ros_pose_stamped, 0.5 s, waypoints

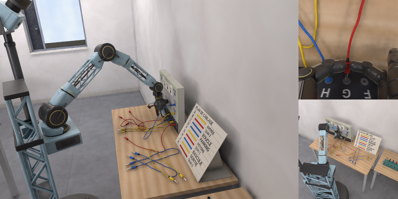R 848 13 34, 16 -6 -98, 35 94 0, 5, tips 0 -16 158, 30 102 174, 0 12 161, -30 95 176. Base. Camera -82 -1439 888, 45 81 -37, 86 -51 -7
pose: {position: {x: 0.8484, y: 0.0128, z: 0.0345}, orientation: {x: 0.175, y: 0.981, z: -0.016, w: 0.086}}
gripper: {position: 0.0054}
thumb: {thumb_x: 0.0000, thumb_y: -0.0163, thumb_z: 0.1583}
index: {index_x: 0.0303, index_y: 0.1017, index_z: 0.1741}
middle: {middle_x: 0.0000, middle_y: 0.0124, middle_z: 0.1605}
ring: {ring_x: -0.0303, ring_y: 0.0954, ring_z: 0.1764}
base: {forward: 0.0000, left: 0.0000, turn_left: 0.000}

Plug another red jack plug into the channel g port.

pose: {position: {x: 0.8536, y: 0.0098, z: 0.0445}, orientation: {x: 0.156, y: 0.982, z: -0.015, w: 0.103}}
gripper: {position: 0.0000}
thumb: {thumb_x: 0.0000, thumb_y: -0.0023, thumb_z: 0.1504}
index: {index_x: 0.0303, index_y: 0.1084, index_z: 0.1695}
middle: {middle_x: 0.0000, middle_y: -0.0097, middle_z: 0.1468}
ring: {ring_x: -0.0303, ring_y: 0.0953, ring_z: 0.1765}
base: {forward: -0.0002, left: 0.0000, turn_left: 0.000}
